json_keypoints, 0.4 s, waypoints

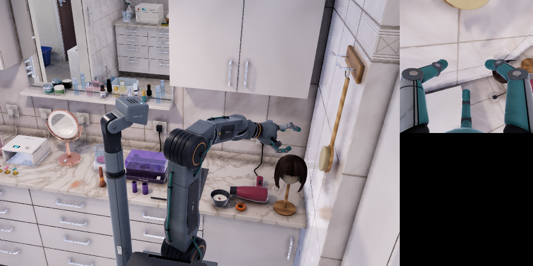R 477 -324 568, 51 -80 -31, 31 51 -80, 80, tips 0 -48 147, 41 24 147, -42 24 146. Camera -821 -194 1267, 86 15 -49, 18 -98 3
{"arm": {"points": [416.0, -227.2, 605.6, 461.4, -349.0, 608.1, 492.7, -298.0, 528.3], "thumb": [0.0, -47.9, 146.6], "index": [41.3, 24.1, 146.6], "middle": [-41.6, 23.6, 146.1]}}

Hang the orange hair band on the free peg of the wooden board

{"arm": {"points": [437.2, -212.9, 532.1, 523.2, -309.6, 516.6, 505.8, -257.8, 430.8], "thumb": [0.0, -48.1, 146.6], "index": [42.3, 24.1, 146.6], "middle": [-42.6, 24.6, 147.1]}}
